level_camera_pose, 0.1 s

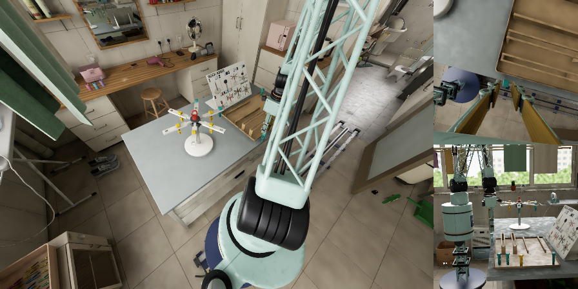R 324 684 661, -1 100 0, 69 0 72, 34. Base. Camera 1643, 0 79 61, 100 0 0
R581671415499600500569500572034 B500500500

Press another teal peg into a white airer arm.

R581672415500600500569500573034
